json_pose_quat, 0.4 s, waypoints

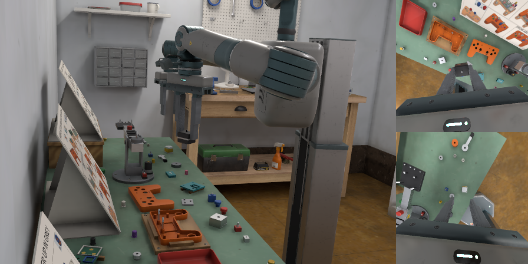R 455 -231 186, 0 1 -100, -87 -50 -1, 49. L 411 368 235, -1 1 -100, 73 -68 -1, 39. Base. Camera 478 1505 503, -8 -97 -22, -100 7 6
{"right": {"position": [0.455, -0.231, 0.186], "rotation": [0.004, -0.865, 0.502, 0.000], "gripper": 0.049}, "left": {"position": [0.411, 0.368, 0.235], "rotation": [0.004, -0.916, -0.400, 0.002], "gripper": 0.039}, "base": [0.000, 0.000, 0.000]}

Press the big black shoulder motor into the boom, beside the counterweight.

{"right": {"position": [0.450, -0.246, 0.078], "rotation": [-0.002, -0.886, 0.464, 0.001]}, "left": {"position": [0.492, 0.226, 0.235], "rotation": [0.000, -0.962, -0.273, 0.002], "gripper": 0.000}}
